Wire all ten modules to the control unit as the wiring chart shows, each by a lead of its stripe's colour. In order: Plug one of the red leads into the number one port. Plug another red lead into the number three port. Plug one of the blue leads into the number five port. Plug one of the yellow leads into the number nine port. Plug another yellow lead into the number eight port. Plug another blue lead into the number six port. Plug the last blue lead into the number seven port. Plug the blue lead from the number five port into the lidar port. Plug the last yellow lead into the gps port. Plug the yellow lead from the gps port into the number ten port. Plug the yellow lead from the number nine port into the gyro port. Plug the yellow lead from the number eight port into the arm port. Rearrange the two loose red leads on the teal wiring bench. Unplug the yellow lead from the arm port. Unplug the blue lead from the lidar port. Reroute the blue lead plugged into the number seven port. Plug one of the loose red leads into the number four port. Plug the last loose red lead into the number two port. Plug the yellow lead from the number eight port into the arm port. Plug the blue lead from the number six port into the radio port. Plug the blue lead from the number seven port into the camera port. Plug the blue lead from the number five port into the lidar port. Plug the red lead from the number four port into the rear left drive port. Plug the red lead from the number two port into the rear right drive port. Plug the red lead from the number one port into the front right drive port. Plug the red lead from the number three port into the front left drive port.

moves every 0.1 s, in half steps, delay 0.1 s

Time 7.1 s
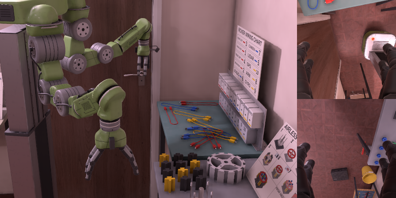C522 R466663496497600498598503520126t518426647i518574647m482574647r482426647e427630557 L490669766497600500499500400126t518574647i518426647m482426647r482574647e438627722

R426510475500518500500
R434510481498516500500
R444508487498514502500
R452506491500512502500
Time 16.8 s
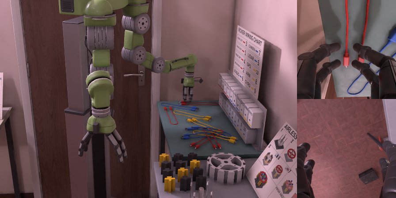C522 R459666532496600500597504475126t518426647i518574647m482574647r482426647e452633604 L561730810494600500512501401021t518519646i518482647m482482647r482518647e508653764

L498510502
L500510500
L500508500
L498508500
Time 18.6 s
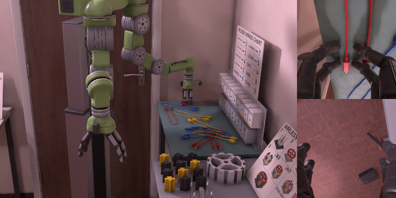C522 R459667532496600500597504475126t518426647i518574647m482574647r482426647e452633604 L561734810497600500511501401021t518519646i518482646m482482647r482518647e507656764

L500504500t500498500i500502500m500503500r500498500
L500502500t500496500i500504500m500505500r500495500
Lt500496500
Lt500496500i500504500m500505500r500495500
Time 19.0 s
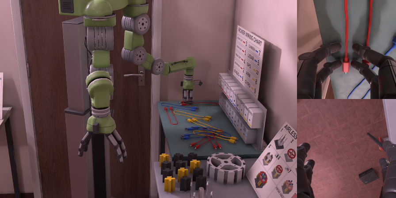C522 R459666532496600500597504475126t518426647i518574647m482574647r482426647e452633604 L562734810497600500511500401017t518516646i518484646m482484647r482516647e507656764

Lt500496500i500504500
Lt500490496i500514494m500515493r500485493
Lt500481490i500528484m500530483r500470483
Lt500477486i500533478m500537476r500463476
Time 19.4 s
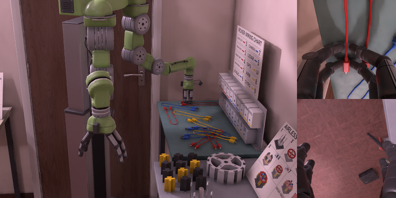C522 R459666532496600500597504475126t518426647i518574647m482574647r482426647e452633604 L562735810496600500511500401000t518508644i518493644m482487646r482512646e507656764

Lt500482489i500525484m500536478r500464478
Lt500484491i500522487m500534480r500466480
Lt500483491i500523487m500534480
Li500523486
L498498502t500484491i500523486
L498496502t500485492i500522487m500533482r500467482
L498494500t500486492i500520488m500531483r500469483
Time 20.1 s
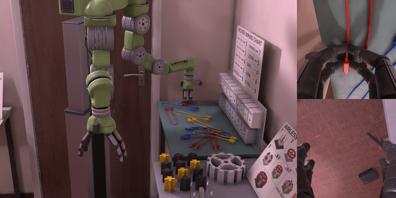C522 R459666532496600500597504475126t518426647i518574647m482574647r482426647e452633604 L561735810496600500511500401000t518506643i518497642m482488645r482512645e507656764

L498492500t500487493i500519489m500530484r500470484
L498490500t500488494i500517491m500528485r500472485
L500488500t500489495i500515492m500526487r500473487
L500484500t500490495i500514493m500525488r500474488
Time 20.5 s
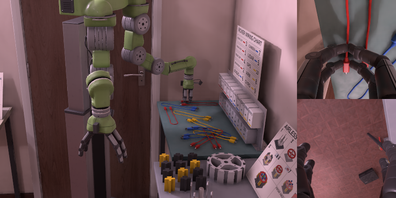C522 R459666532496600500597504475126t518426647i518574647m482574647r482426647e452633604 L561733810496600500511500401000t518506644i518497642m482488646r482512646e507655764

L498478502i500513494m500524489r500476489
L498470502500502500500t500505502i500492504m500501500r500499500
L498466500500508500500t500505503m500501500
L500468496500520500500r500499500
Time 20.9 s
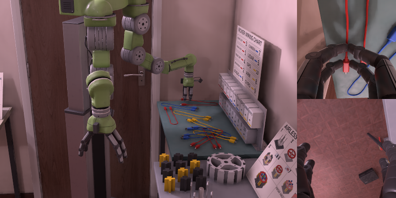C522 R459666532496600500597504475126t518426647i518574647m482574647r482426647e452633604 L561729810497600500511501401000t518507644i518496643m482487647r482512647e507654763

L500474494500530500500
L500482492498534500500m500503499r500497499
L500490492498536500500m500504499r500496499
L500496492500538500500
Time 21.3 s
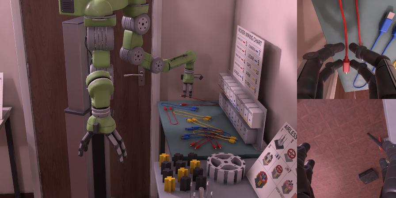C522 R459666532496600500597504475126t518426647i518574647m482574647r482426647e452633604 L561723809497600501492501400006t518511647i518489646m482486647r482514647e506653762

L500496494500538500500m500505499r500495499
L500496494500536500500
L500496492500536500500r500494498
L498496492500536500500m500506498
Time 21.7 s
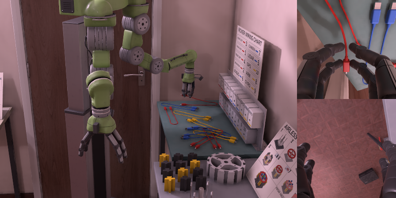C522 R459666532496600500597504475126t518426647i518574647m482574647r482426647e452633604 L560722809497600502465501406006t518511647i518489646m482487647r482513648e505654761

L500496492500538500500
L500496492498538500500r500493498
L500496492498536500500m500507498
L500496492500536500500m500507497r500493497
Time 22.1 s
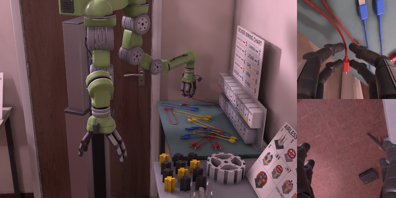C522 R459666532496600500597504475126t518426647i518574647m482574647r482426647e452633604 L560721807498600502438500422006t518511647i518489646m482487648r482513648e505655760

L500496492500538500500m500508497r500493497
L500496494500538500500
L500496494500536500500m500508497r500492497
L500496492500536500500
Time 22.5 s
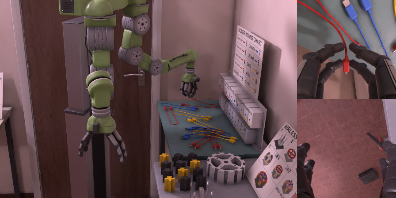C522 R459666532496600500597504475126t518426647i518574647m482574647r482426647e452633604 L560721807499600503419501442006t518511647i518489646m482487647r482513647e504655759

L500496492500536500500m500509497
L500496492500538500500m500509496r500491496
L500498494500538500500
L502498494500536500500m500510496
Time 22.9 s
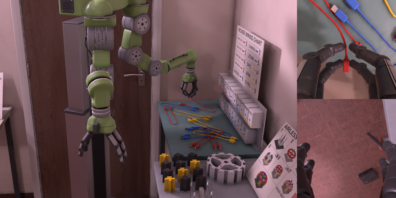C522 R459666532496600500597504475126t518426647i518574647m482574647r482426647e452633604 L560720806499600504406501466006t518511647i518489646m482487647r482513647e503656758

L506498492500536500500
L508500492500538500500r500490496
L508502494498538500500m500510496
L510502494498536500500
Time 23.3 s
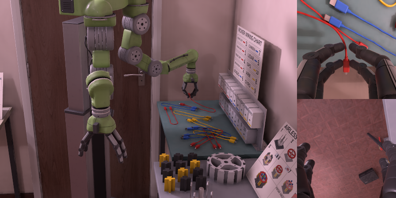C522 R459666532496600500597504475126t518426647i518574647m482574647r482426647e452633604 L562720806500600504400501493006t518511647i518489646m482487647r482513647e504657758

L510502494500536500500m500511496
L510502494500538500500r500489496
L512502494500538500500
L512504494500536500500
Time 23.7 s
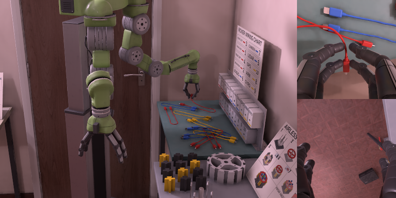C522 R459666532496600500597504475126t518426647i518574647m482574647r482426647e452633604 L565720805501600503402500521006t518511647i518489646m482487647r482513647e505657758

L512504494500536500500m500512496
L512502496500536500500r500488495
L512502494500536500500m500512495
L510504494500538500500
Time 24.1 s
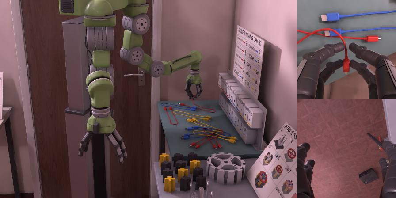C522 R459666532496600500597504475126t518426647i518574647m482574647r482426647e452633604 L569721804501600503411500546006t518511647i518489646m482488647r482513647e507658758

L512502494500538498500r500487495
L512502494500536498500m500512495
L512502494500536500500m500513495
L512504494500538500500
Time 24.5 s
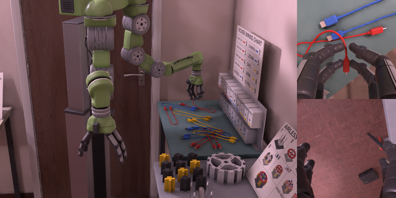C522 R459666532496600500597504475126t518426647i518574647m482574647r482426647e452633604 L572722804502600502425500566006t518511647i518489646m482488647r482513647e508658758

L516504494500538500500r500486495
L520504494500536500500
L528504493500536500500m500513494r500486494
L538506495500536500500
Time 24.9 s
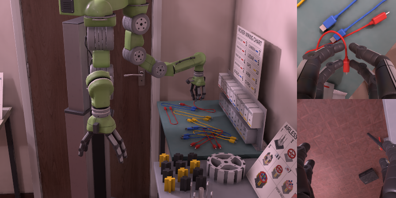C522 R459666532496600500597504475126t518426647i518574647m482574647r482426647e452633604 L578723802503600502449500586006t518511647i518489646m482488647r482513647e512658759

L546508497500534500500m500514494r500485494
L546508499500528500500
L540506499500520498500
L530504501502514498500r500485494
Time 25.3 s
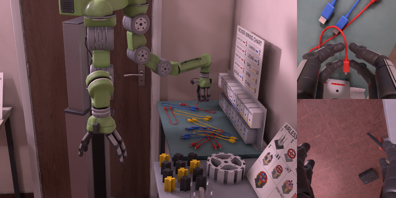C522 R460666532496600500597504475126t518426647i518574647m482574647r482426647e452633604 L589725801502600501469500595006t518511647i518489646m482487647r482512647e520656761

L522504502502510498500m500515494
L518502500500508500500
L514500500500506500500
L512500500500504500500
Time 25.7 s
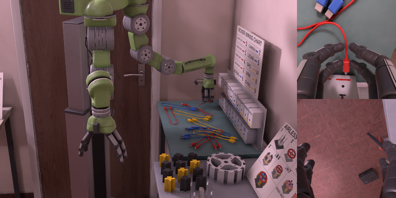C522 R459666532496600500597504475126t518426647i518574647m482574647r482426647e452633604 L594726801502600501477499597006t518511647i518489646m482488647r482512647e524654763

L508502500500504498500r500484493
L508500502500504498500m500516493
L504500502
L502498500500502500500
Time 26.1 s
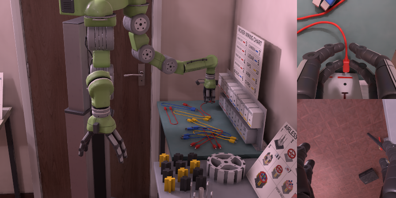C522 R460666532496600500597504475126t518426647i518574647m482574647r482426647e452633604 L596726801503600501479499598006t518511647i518489646m482488647r482512647e525654763

L500500500
Lr500483493
Lm500517493
hold
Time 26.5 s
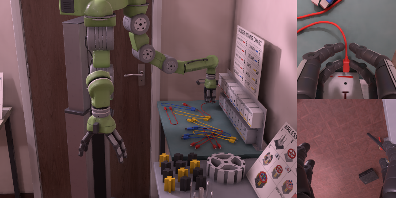C522 R459666532496600500597504475126t518426647i518574647m482574647r482426647e452633604 L597726801503600501480499598006t518511647i518489646m482488647r482512647e526653763

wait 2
L500498500
L504496502r500482492
L506494502500502500500m500518492
L508494502
L510494502500502500500
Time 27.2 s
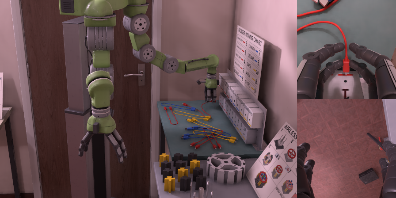C522 R459666532496600500597504475126t518426647i518574647m482574647r482426647e452633604 L599726801503600501481499598006t518511647i518489646m482488647r482512647e527652763

L512494502
L512494502500502500500
L510496502m500519492
L508498502r500481492
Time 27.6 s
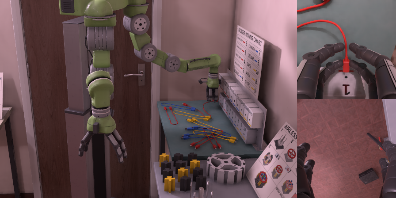C522 R459666532496600500597504475126t518426647i518574647m482574647r482426647e452633604 L601725801502600501482499598006t518511647i518489646m482488647r482512647e529651764

L504500500
L502498502
hold
Lr500481491
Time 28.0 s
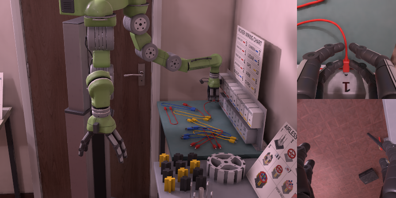C522 R459666532496600500597504475126t518426647i518574647m482574647r482426647e452633604 L602725802502600501482499598006t518511647i518489646m482488647r482512647e531650765

hold
Lm500520491
hold
L500498500
Lr500480491
L500498500
L502500500
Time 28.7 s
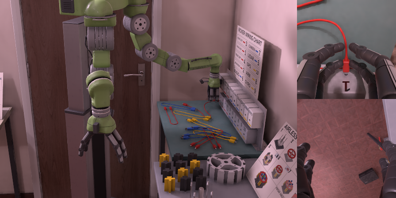C522 R459666532496600500597504475126t518426647i518574647m482574647r482426647e452633604 L603725802502600501482499598006t518511647i518489646m482488647r482512647e531650765

L504500500m500521491
L504498502r500480490
L504498502m500521490
L506498502500500500500
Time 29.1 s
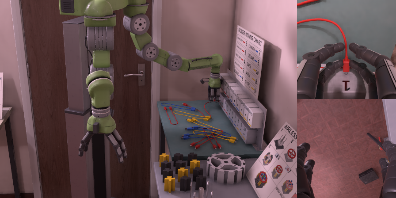C522 R459666532496600500597504475126t518426647i518574647m482574647r482426647e452633604 L604725802502600501482499598006t518511647i518489646m482488647r482512647e532649765

L508498500
L508498500
L508498502
L508498502r500479490
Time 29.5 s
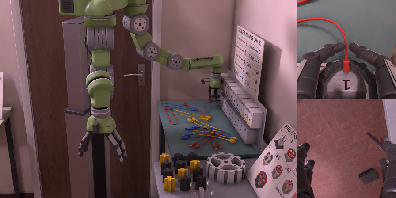C522 R459666532496600500597504475126t518426647i518574647m482574647r482426647e452633604 L604725802502600501482499598006t518511647i518489646m482488647r482512647e534648765

L508498502
Lm500522489
hold
hold
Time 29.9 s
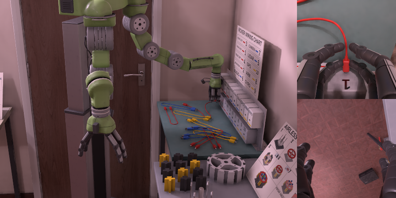C522 R459666532496600500597504475126t518426647i518574647m482574647r482426647e452633604 L604725802502600501482499598006t518511647i518489646m482488647r482512647e534648766

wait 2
L508496502
L510496502
L512498502500498498500
Lm500523489r500478490
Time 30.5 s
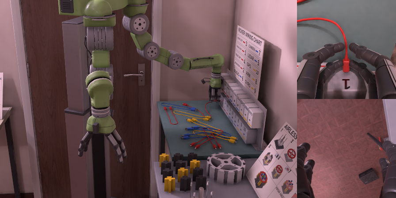C522 R459666532496600500597504475126t518426647i518574647m482574647r482426647e452633604 L605725802501600501482499598006t518511647i518489646m482488647r482512647e534648766

L510496502
hold
Lr500478489
Lm500523488
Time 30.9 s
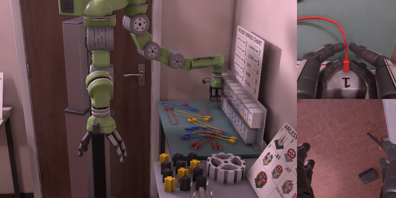C522 R459666532496600500597504475126t518426647i518574647m482574647r482426647e452633604 L606725802502600501482499598006t518511647i518489646m482488647r482512647e535647766

L506498502
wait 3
L508498502r500477489
hold
L510498502
hold
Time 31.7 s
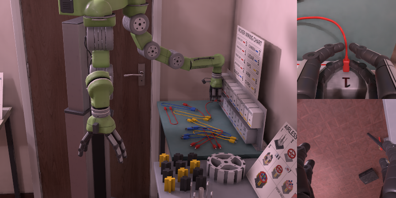C522 R459666532496600500597504475126t518426647i518574647m482574647r482426647e452633604 L606725802502600501482499598006t518511647i518489646m482488647r482512647e536647766

Lm500524488
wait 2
L506498502
L502498502
L498498502
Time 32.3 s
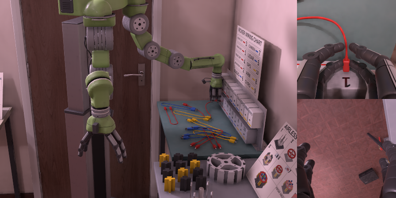C522 R459666532496600500597504475126t518426647i518574647m482574647r482426647e452633604 L606725802502600501482499598006t518511647i518489646m482488647r482512647e535647766

L496498500
Lr500476488
hold
hold
